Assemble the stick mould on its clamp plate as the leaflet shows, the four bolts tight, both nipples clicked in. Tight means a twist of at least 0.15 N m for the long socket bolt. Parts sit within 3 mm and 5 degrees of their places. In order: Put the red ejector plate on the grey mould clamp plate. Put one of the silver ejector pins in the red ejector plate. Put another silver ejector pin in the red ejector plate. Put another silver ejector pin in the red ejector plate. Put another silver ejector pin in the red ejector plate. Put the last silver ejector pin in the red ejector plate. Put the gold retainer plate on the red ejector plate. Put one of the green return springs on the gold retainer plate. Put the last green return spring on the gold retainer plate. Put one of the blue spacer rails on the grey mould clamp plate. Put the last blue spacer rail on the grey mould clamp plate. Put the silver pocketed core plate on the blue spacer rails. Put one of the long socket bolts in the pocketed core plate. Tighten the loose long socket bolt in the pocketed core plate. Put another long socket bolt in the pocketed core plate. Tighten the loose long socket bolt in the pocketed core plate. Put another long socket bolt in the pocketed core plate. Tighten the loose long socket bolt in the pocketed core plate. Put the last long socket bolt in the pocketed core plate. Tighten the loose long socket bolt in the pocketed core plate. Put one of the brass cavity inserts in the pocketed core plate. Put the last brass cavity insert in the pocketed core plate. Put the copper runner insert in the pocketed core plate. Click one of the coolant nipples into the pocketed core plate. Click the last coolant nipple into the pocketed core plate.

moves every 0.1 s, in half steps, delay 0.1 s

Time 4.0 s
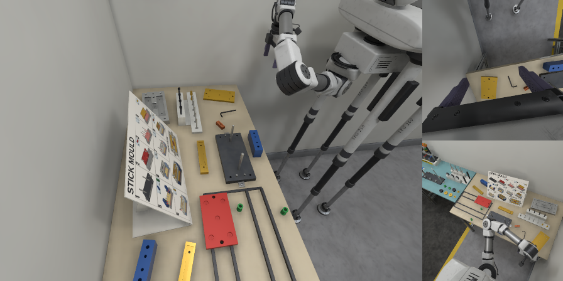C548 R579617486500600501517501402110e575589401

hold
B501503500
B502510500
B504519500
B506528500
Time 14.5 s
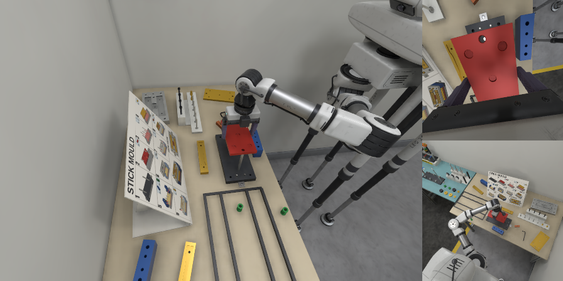C548 R535644385499600500599501516100e614595342

R506518502
R502516501
R502510501
hold
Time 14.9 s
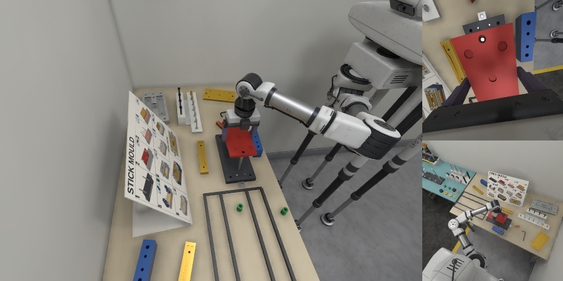C548 R535648385499600499599501516100e615597341

hold
hold
R500508500
R499522502
R500544500
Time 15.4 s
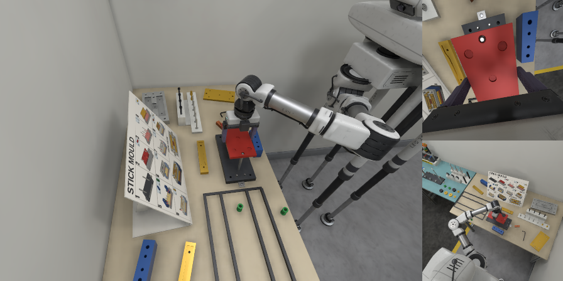C548 R535650385499600499599501516100e615598341

R502558501
R502568501
R499566502
R499558502
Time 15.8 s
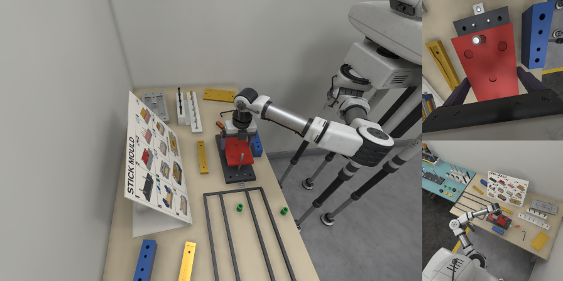C548 R535664385500600499599501516100e614604340

R501546502
R502530501
R502518501
R502506501
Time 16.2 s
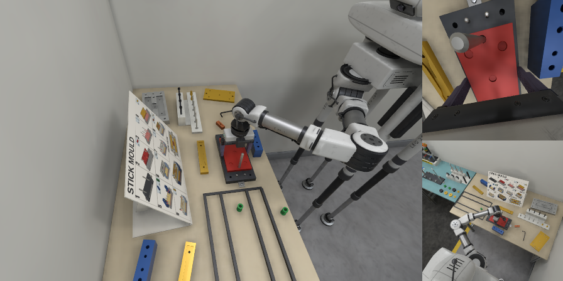C548 R535671385499600500599501516100e614608339

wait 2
R502502501500500500514
hold
R502500501
R500500500
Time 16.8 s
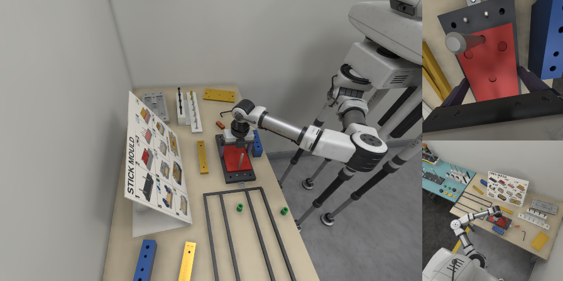C548 R536672385500600500599500516110e614608339

hold
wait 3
R500484500
R498464499
R496434499
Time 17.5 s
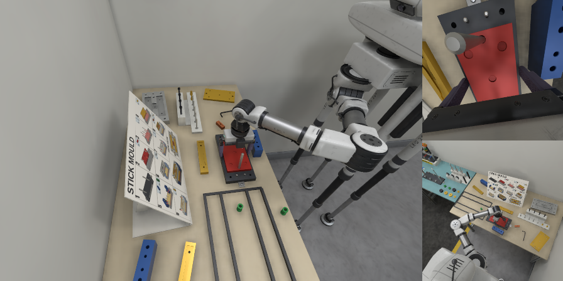C548 R536670385499600500599501516110e614606339

R496412501500500500460
R489402510500500500460
R480406522500500500460
R452428547
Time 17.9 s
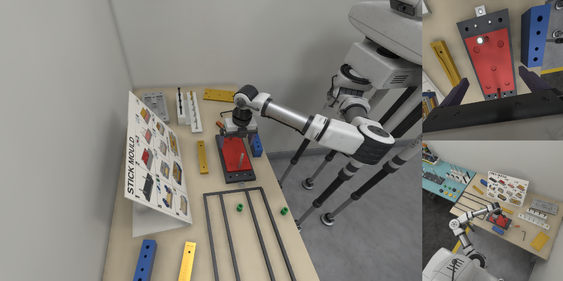C548 R534653386499600500599501516102e612597342

R427450572500500500460
R408474591500500500460
R398490597500500500460
R395500598
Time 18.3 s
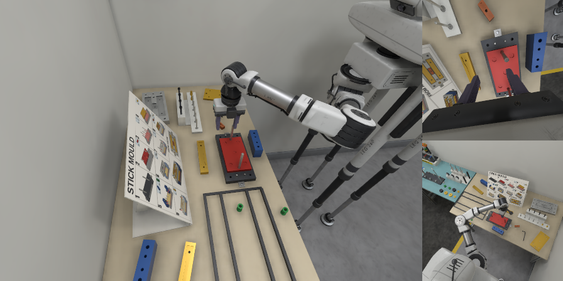C548 R519643401500600500599500516044e593593354

R395504598
R404516588
R417530577
R443548551
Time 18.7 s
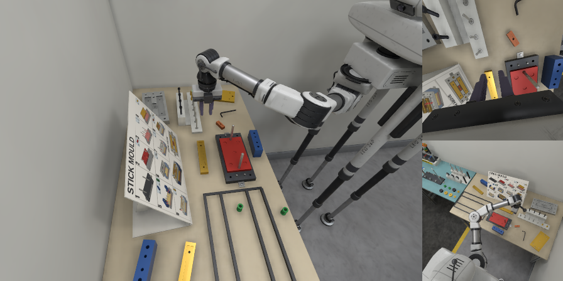C548 R500645420500600500599500516026e574596373

R465556530
R485546509
R496530501
R501514498
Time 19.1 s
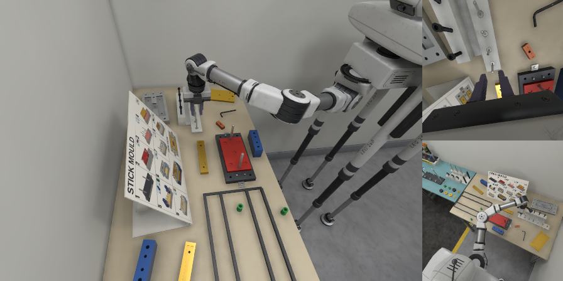C548 R493654425500600500599500516026e570600377

R501506498
hold
R501500498
hold
hold
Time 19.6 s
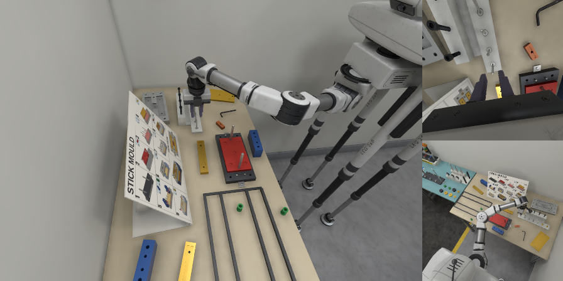C548 R494655425499600500599501516026e570601376

hold
R501510498
R501520498
R501534498
R500542500
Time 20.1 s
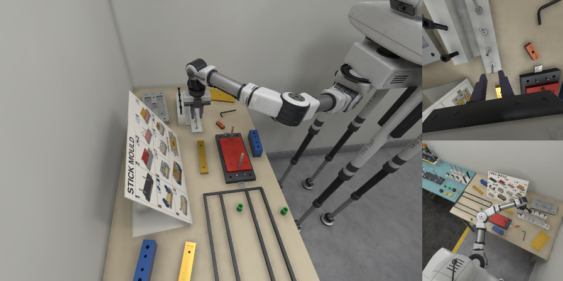C548 R494659425499600500599501516026e570602376

R502538501
R502524501500500500474
R500510500
hold
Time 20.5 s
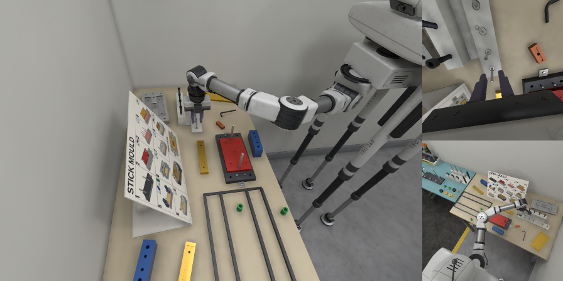C548 R494664425499600500599501516018e570605375

R498502499
R500502500
hold
hold
hold
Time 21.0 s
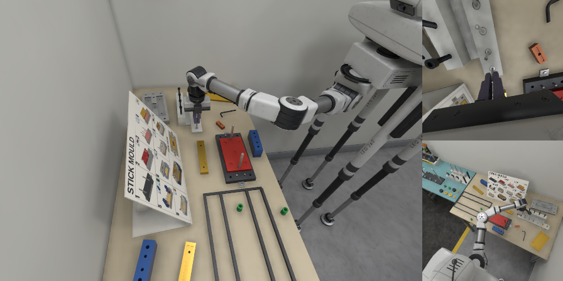C548 R494664425499600500599501516004e570605375

R500478500
R502454501
R502430501
R500428500
R500450500
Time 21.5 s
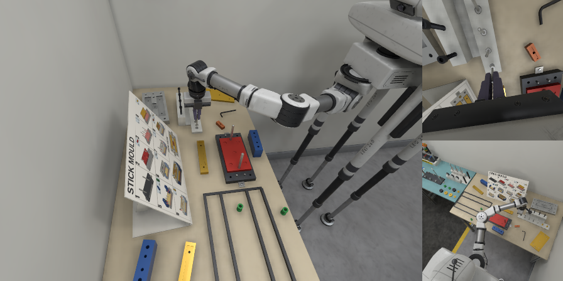C548 R494655425499600500599501516004e571600376

R500480500
hold
hold
hold
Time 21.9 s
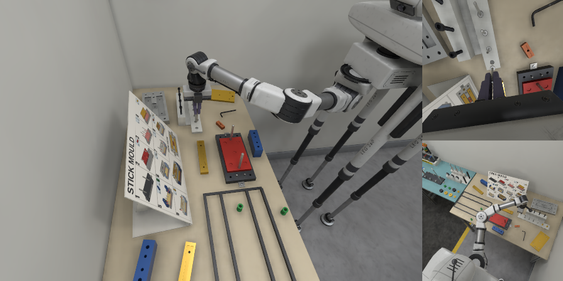C548 R494650425499600500599501516004e571598376

R507500489500498500500
R515500473500496500500
R535496447500492500500
R552492423500490500500
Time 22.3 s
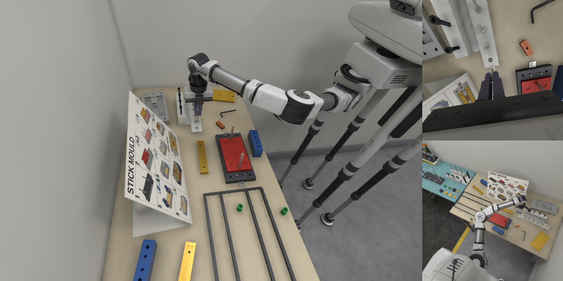C548 R497650420499600500598501518004e574598371

R565490401500488500500
R575492389501486498500
R580492385501484498500
R581492381501484498500
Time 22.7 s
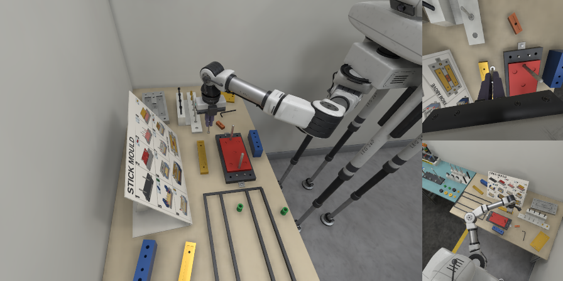C548 R511649399499600500596501528004e591596355

R578492386501484498500
R574496393501486498500
R563502409500488500500
R552512423500490500500
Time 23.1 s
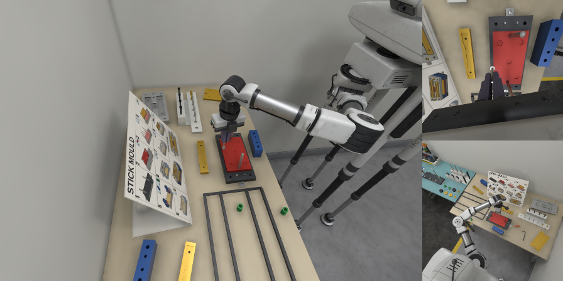C548 R526648377499600500593501537004e610595343

R533526447499492498500
R519534468499494498500
R508532486
R502522494
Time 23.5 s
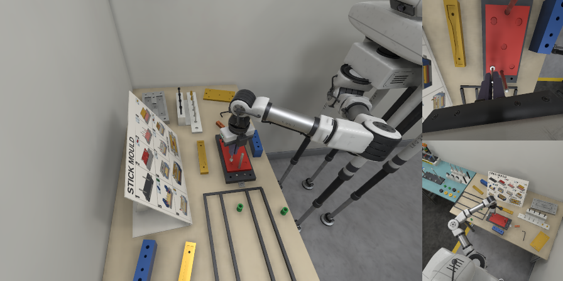C548 R531653369500600500591500541004e616598340

R500512500
R498506499
hold
hold
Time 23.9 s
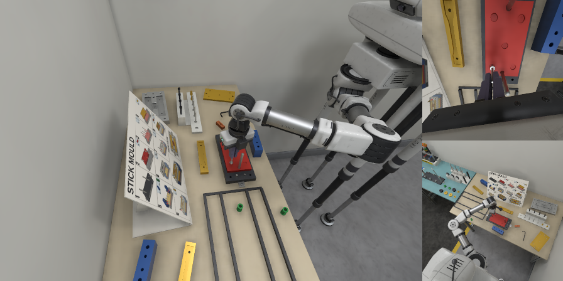C548 R530655369500600499591500541004e616599340

hold
R500508500
R500516500
R500518500
R500516500e501514496
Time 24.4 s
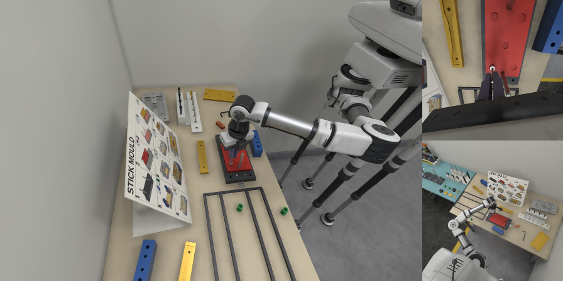C548 R530657369500600500591500541004e616600340

R500510500e499512498
R500506500
hold
hold
